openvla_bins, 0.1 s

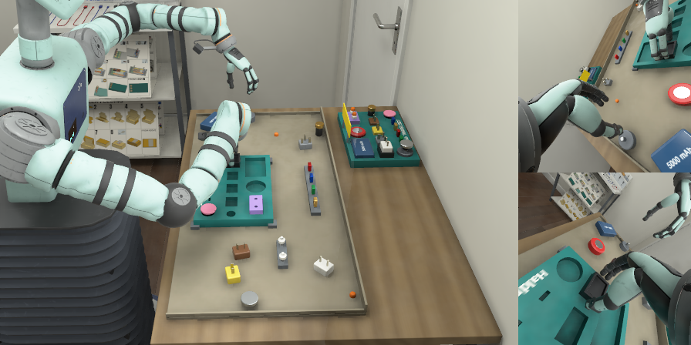R -73 -46 1448, 0 80 60, -1 -60 80, 49, tips 13 6 105, 18 67 106, 3 67 106. L -53 -248 1567, 1 81 59, -86 -29 42, 49, tips 13 -8 105, 18 -70 106, 4 -70 106. Base. Camera 1670, -1 -81 -59

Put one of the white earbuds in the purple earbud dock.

130 126 119 128 132 131 113 128 133 128 128 128 128 128 128 128 128 128 128 128 128 128 156 128 128 128 128 128 128 128 128 128 128 128 128
